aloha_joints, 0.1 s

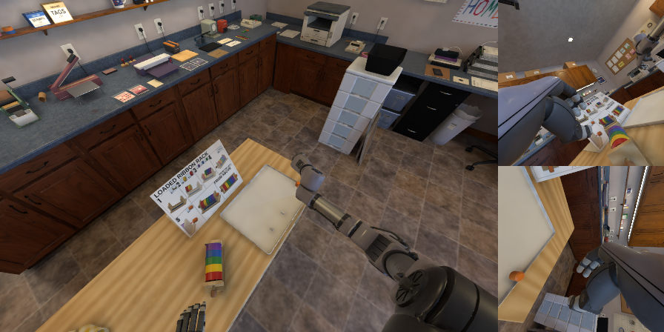R joints -5 36 84 -16 -44 8, 457 -630 211, 1 -73 -69, 100 0 1, 47, tips 15 16 124, 23 78 125, 5 78 125, -14 78 121, -35 79 109. L joints -37 0 119 103 -40 -105, 311 61 206, 63 -51 -58, -46 35 -82, 28, tips 15 -24 125, 23 -70 126, 5 -64 125, -12 -64 122, -32 -65 110. Torso joints 599. Base. Head -42 52. Camera 216 -50 946, 46 -41 -79, -67 -74 0
[-0.645, 0.003, 2.071, 1.798, -0.693, -1.824, 0.29, 0.015, -0.024, 0.125, 0.023, -0.070, 0.126, 0.005, -0.064, 0.125, -0.012, -0.064, 0.122, -0.032, -0.065, 0.110, -0.087, 0.625, 1.471, -0.275, -0.762, 0.131, 0.49, 0.015, 0.016, 0.124, 0.023, 0.078, 0.125, 0.005, 0.078, 0.125, -0.014, 0.078, 0.121, -0.035, 0.079, 0.109, 0.599, 0.000, 0.000, 0.000, -0.733, 0.908]

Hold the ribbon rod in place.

[-0.623, -0.011, 2.016, 1.871, -0.759, -1.915, 0.19, 0.015, -0.029, 0.125, 0.022, -0.063, 0.126, 0.005, -0.059, 0.125, -0.012, -0.059, 0.122, -0.031, -0.059, 0.110, -0.053, 0.622, 1.393, -0.331, -0.738, 0.142, 0.48, 0.015, 0.016, 0.124, 0.023, 0.078, 0.125, 0.005, 0.078, 0.125, -0.014, 0.078, 0.121, -0.034, 0.079, 0.109, 0.599, 0.000, 0.000, 0.000, -0.733, 0.908]
